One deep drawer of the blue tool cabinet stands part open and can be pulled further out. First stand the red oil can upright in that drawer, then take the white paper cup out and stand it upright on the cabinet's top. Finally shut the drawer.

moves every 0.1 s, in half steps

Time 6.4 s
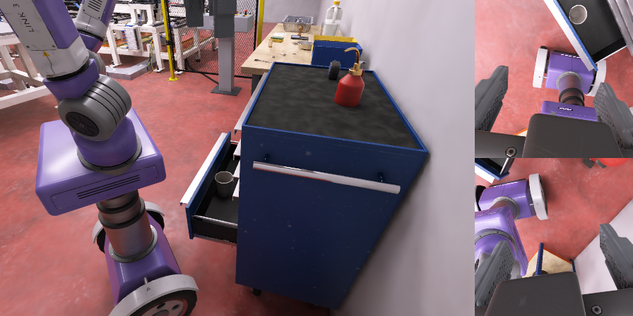C536 R489515360500600500551500414094e417478362 L472525517500600500551500414094e407489489

L500500500500500500492
L500518500500498500500
L500546500500494500500
R512506514502502496500 L500574500500488500500
R527518533501506492500 L503596499500484500500
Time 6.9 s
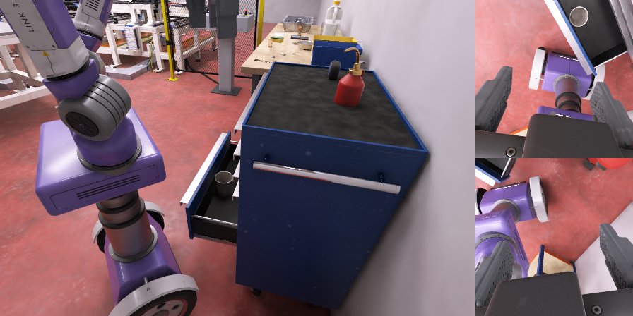C536 R490516362502600501550500413094e417478362 L472536517500600500556500417086e404488489

R545528552503510488500 L502606501500484500500
R560536567503514484500 L502610501500484500500
R568540575504514480500 L503610499501482498500
R569540577505514478500 L503610499501482498500
R568540579505516478500 L500610500498482499500
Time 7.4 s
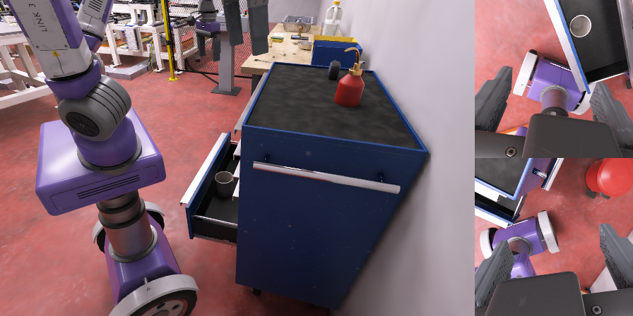C536 R507526381518598502538495408094e423478362 L473567517500600500569500428086e404489491

R568540579505516478500 L502610501498484499500
R568540579504516480500 L502610501500484500500
R569540577504516480500 L503610499500482500500
R571542578505514478500 L503610499500482500500
R571540578505514478500 L501610498501484498500
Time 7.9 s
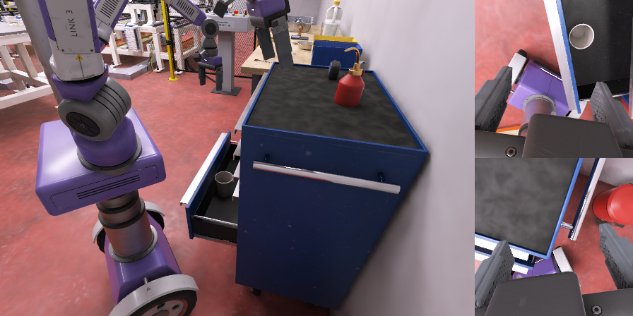C536 R526537402536593501523493403094e439480361 L474597517500600500580500440086e414496495

R569538577505516478500 L501610498501484498500
R569538577505516478500 L502610501500482500500
R571540578505514478500 L502610501500482500500
R570540580505514478500 L502610501501484498500
R569538577505516478500e587544540 L503610499501484498500
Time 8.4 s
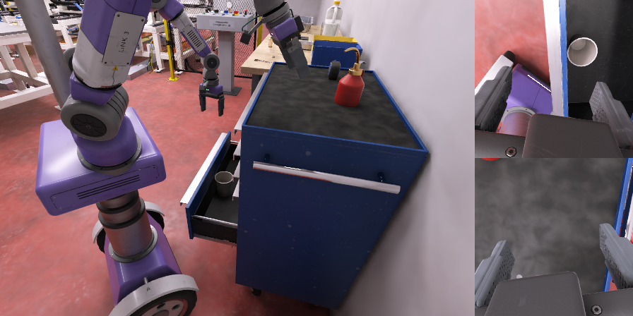C536 R544548423553585499507494400094e464489365 L474628517500600500589500454086e427510499

R569538577505516478500e583548551 L502610501500482500500
R570540576503516477500e574550562 L503610499500482500500
R569538577503514477500 L502610501500484500500
R566536574503514477500 L500606500501484498500
R564534569504514480500 L500602500501484498500
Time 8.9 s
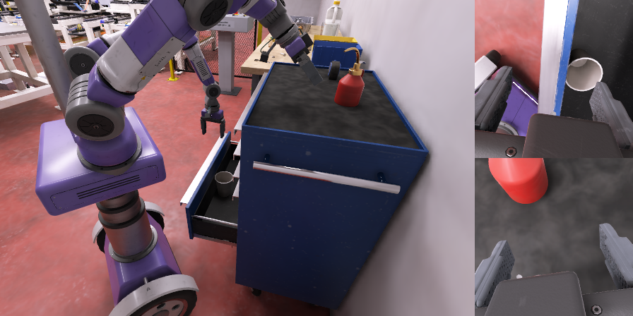C536 R562558444567574493492498400094e483502382 L474658517500600500595500469086e440531502

R554528558503512482500 L503584499500486500500
R539520541502510486500 L502562501500490500500
R523510523 L500536500
R510504507500502496500
hold
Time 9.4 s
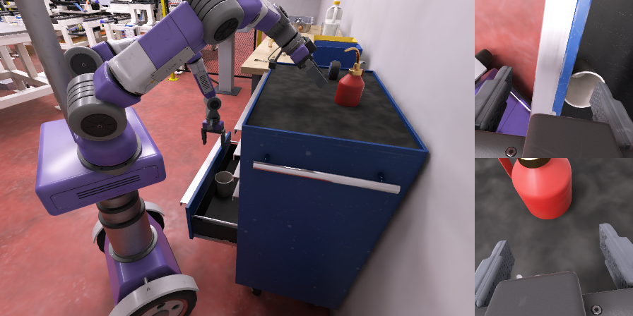C536 R570562451572568490486500401094e488511395 L474669517500600500597500474086e443544503

R500500500
hold
R515504500500498500500
R538512497500496500500
R559522495500496500500 L502514501
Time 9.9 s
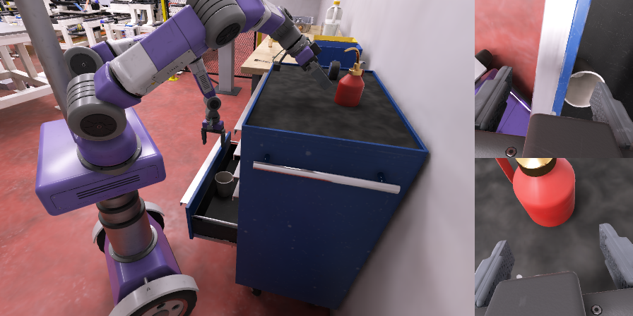C536 R575564451573568491488500401094e489513395 L475670517500600500597500474086e443544502

R570524495500496500500 L502532501500498500500
R571526496500496500500 L502546501
R570524495 L504552502
R561522495 L504554500
R547516496 L504554500
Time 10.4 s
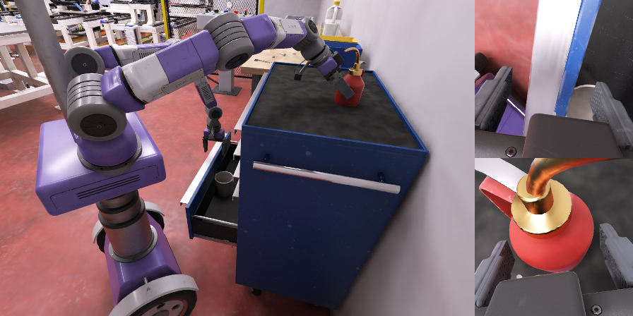C536 R593571450572569492490500401094e495527402 L475683517500600500597500475086e445556502

R536510498501500498500 L502546501
R527508498 L502538501
R518506499 L502524501
hold
hold
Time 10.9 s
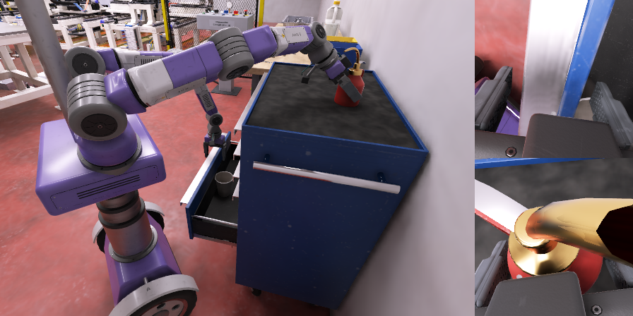C536 R598572449573568493490500401094e496534408 L476690517500600500597500475086e445565502

R501500498500500500460 L500500500500500500460
R501502498500500500460 L500500500500500500460
R500502500500500500460 L500500500500500500460
hold
R500498500500500500460 L500500500500500500460
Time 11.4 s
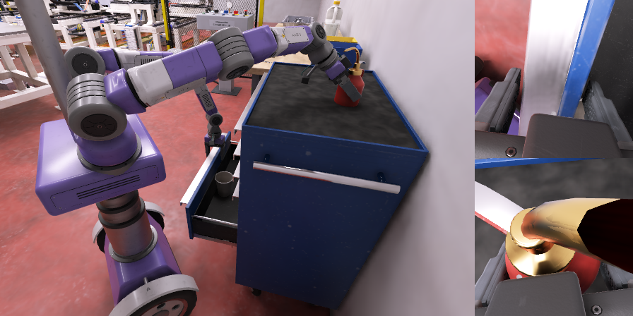C536 R598572449573568493490500401080e496534408 L476690517500600500597500475062e445564502

R500500500500500500490 L500500500500500500460
R500500500500500500490 L504500500501500498460
R500500500500500500490 L503500499501500498490
L503500499501500498490
R500486500 L492500503501500498490
R500468500 L473500506
R498454499 L459500511
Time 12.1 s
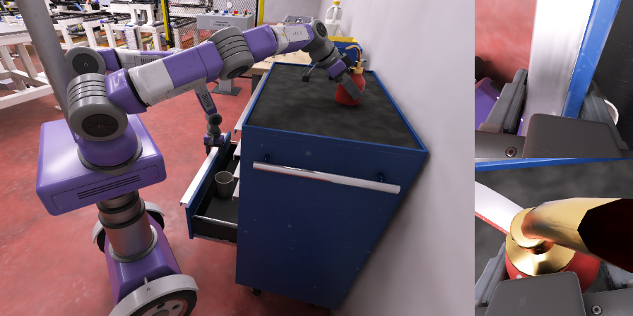C536 R599570449572569493490500401080e496534409 L474690517500600500597500475055e444564503

R496454500 L454500511
R497468501 L468500508500500500500
R500488500
hold
hold
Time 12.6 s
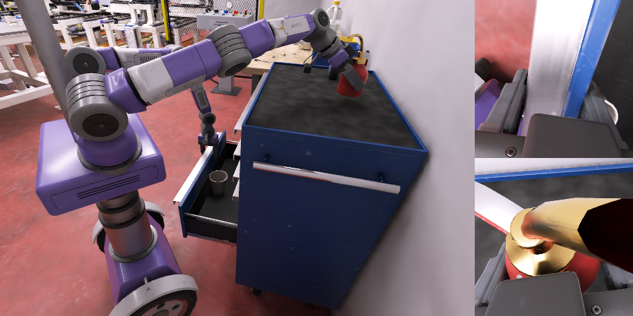C536 R598564449573568493490500401080e494533411 L468690519500600500597500475055e442562505

hold
hold
R472496499500508500500 L498500499500500500532
R442496497500516500500e497442451
R415496490500524500500e490436452
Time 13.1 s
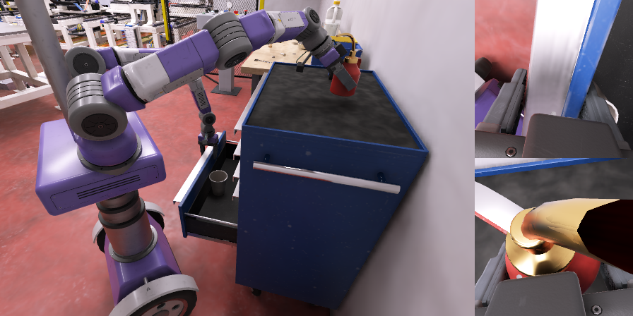C536 R590563449572568487482500402080e494527406 L467690519500600500597500475064e442562505

R401498488500530500500
R394500487500532500500
R392498489500532500500 L502494501
R390498488499534502500 L502472501
R389498490499534502500 L500444500500500500460
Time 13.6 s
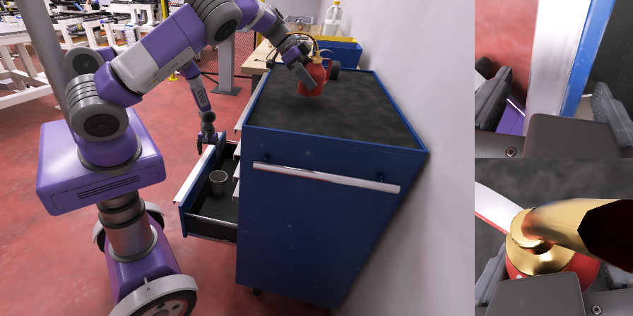C536 R561564446565568467454500411080e487512401 L468686519500600500597500475087e442559505

R387498491499534502500 L497416501500498496460
R387498491499534502500e481480509 L491404501500494489460
R387498491500534500500 L484418502498490480500
R388500491500534500500 L478440501497488471500
R388498493499532502500 L475454502497486466500
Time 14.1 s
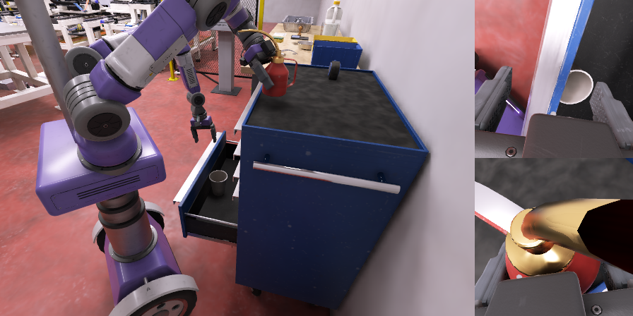C536 R531564443553568449430501429080e481506403 L464665519518598500597482483081e434537511

R386498492499532502500e469476522 L475458502497484466500
R386498492499534502500e455468529 L475460502497484466460
R386498492499534502500e445466531 L475460502495484465460e412486549
R385498494500534500500e442466529 L474460504496484464460e409492546
R387498495500532500500e440468529 L475460502498486464469e407498541
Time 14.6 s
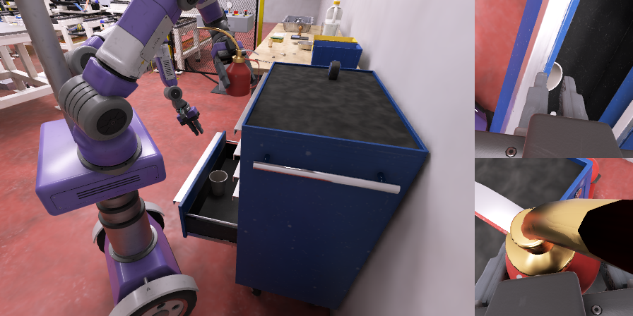C536 R501564441535568435412501453080e469497410 L457654520549587502587451498009e411530524

R391498495501530503500e439472526 L477460503499486467500e407502534
R399498496501528503500e440476522 L479462504497486471500e415506527
R423498497499524502500e451482518 L483470504497490477500e436506518
R446498499499516502500e463490515 L487480501498494484500
R471500501499508502500e482496507 L494490499499496491500
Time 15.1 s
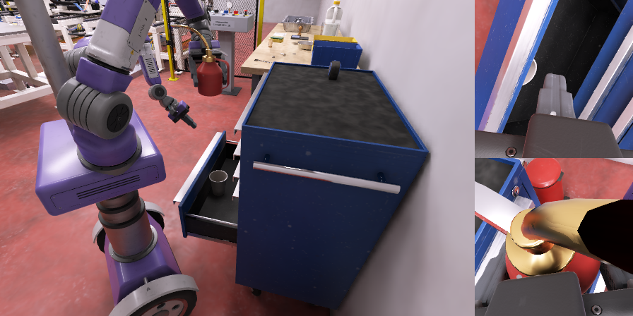C536 R480564440520568430404500472080e455491415 L452646521566575507575434507000e392531530

R491498501500504500500e494498504
hold
hold
R499500502 L499502502
R499504502e500508500 L500508500e497508501
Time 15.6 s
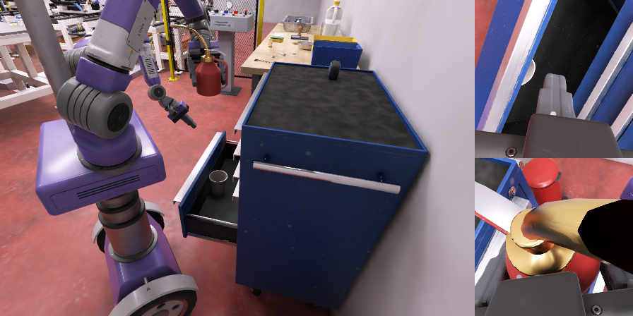C536 R480564440520568430404500473080e455491415 L452646521566574507574433507000e391531531

R499516502e498518499 L500518500e498518499
R500528500e498530499 L500530500e500530500
R500538500e500538500 L500540500e500540500
R500548500e501544503 L500550500e501550503
R500552500e501544503 L500552500e503552503
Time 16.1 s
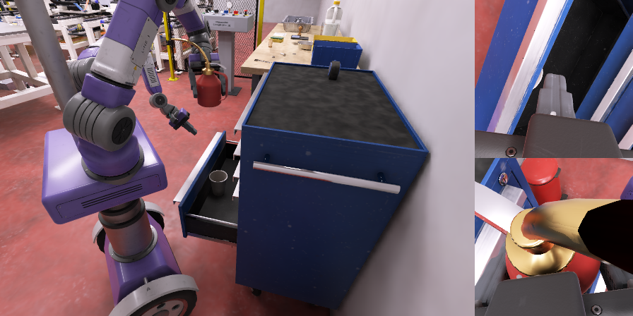C536 R480574440520568430404500473080e455500416 L452656521566575507574433507000e391541531

R500544500e502542501 L500546500e502546501
R498538499e500540500 L500540500e500540500
R498534499e498538499 L500536500e498538499
R500536500e500540500 L500538500e500538500
R499540502e500540500 L500540500e500540500
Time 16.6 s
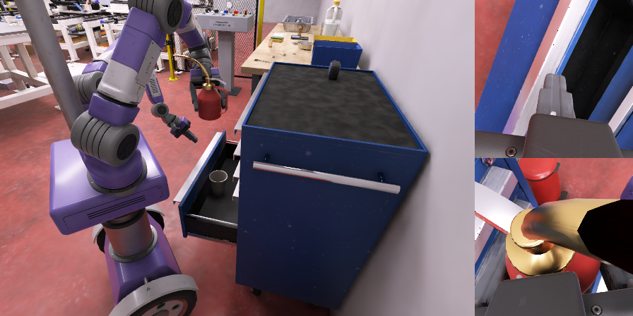C536 R480586440520568430404500473080e455511416 L452668521566575507574433507000e392553531

R499538502e500540500 L500538500e500538500
R500536500e498538499 L500538500e500538500
R500536500e499538497 L498538499e500538500
R500538500e500540500 L500540500e500540500
R500536500e500540500 L500540500e500540500
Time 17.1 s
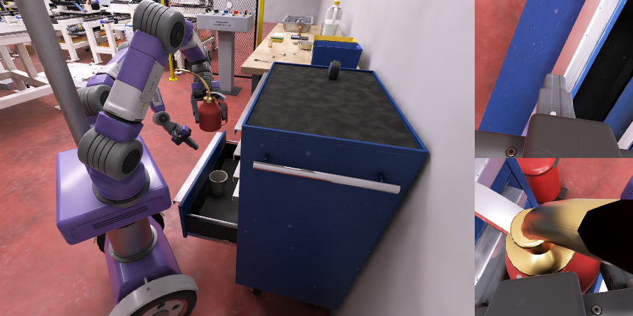C536 R480597440520568430404500473080e455522416 L452679521566575507574433507000e392563531

R500538500e500540500 L500540500e500540500
R500538500e498540499 L500538500e500538500
R500530500e499538497 L500532500e499532497
R499518502e498530495 L500520500e497520497
Le499508497
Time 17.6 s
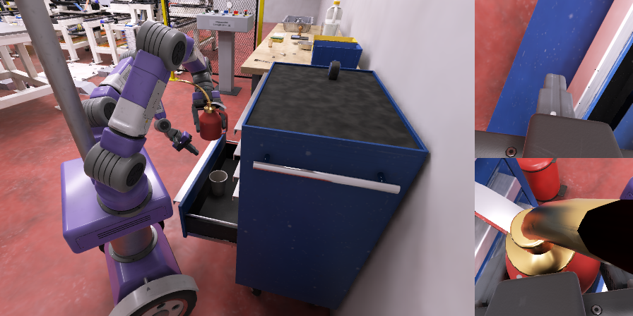C536 R480605440520568430404500473080e455532415 L452687521566575507574433507000e391572531

hold
hold
hold
hold
R501528503e493506517
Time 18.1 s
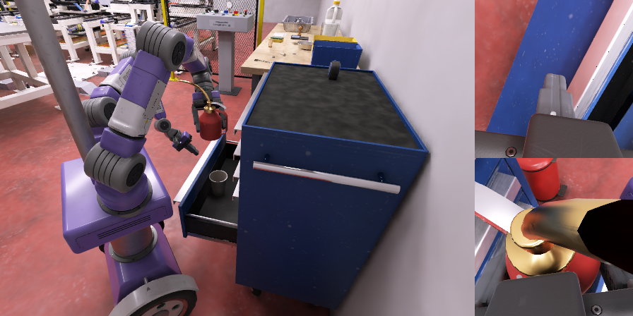C536 R480605440520568430404500473080e455532415 L452686521566575507574433507000e391572531

R504560506e495518533
R504584511500502500500
R505600513500504500500
R507608514500504500500
R508608512500504500500
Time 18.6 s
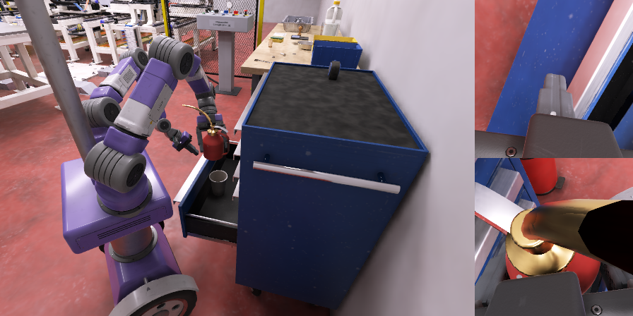C536 R482631443518568429403500476080e457542427 L452686521566575507574433507000e391572531

R507608509
R506610507502504501500e494560560
R506610502502506501500e474562565
R505606498501506498500e471568564
R506602492501508498500e482572551
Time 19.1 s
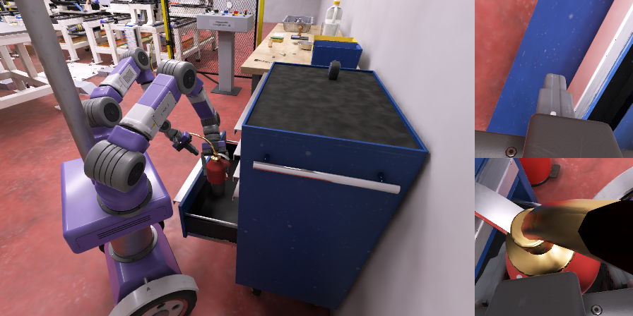C536 R483661444514568428402500481080e455560444 L452686521566575507574433507000e391572531

R506598487502514501500e493574541
R503592482502522501500e501578533
R504586480501526498500e512576523
R503584477500528500500e528576510
R503580477500528500500e528576505
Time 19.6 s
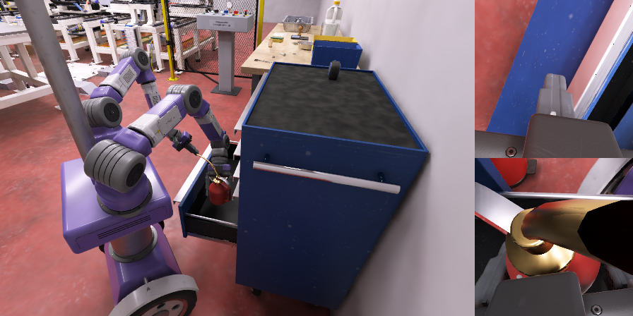C536 R484686438497568427400500504080e457581452 L452686521566575507574433507000e391572531

R504576480500522500500e520574504
R505570483501518498500e520568500
R506568481503512499500
R508566482502508501500
R509564484500506500500
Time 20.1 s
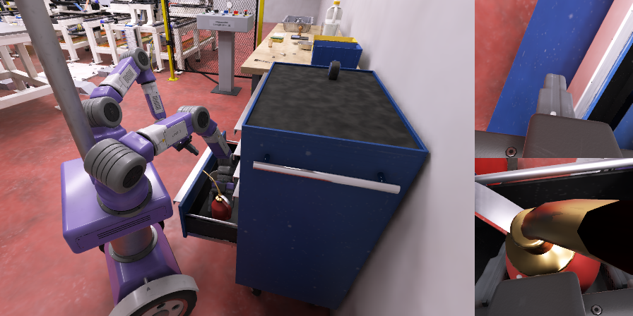C536 R486705433487568428401500517080e463599451 L452686521566575507574433507000e391572531

R509562484500504500500
R506558485500504500500
R505552489500504500500
R505544493
R503532497
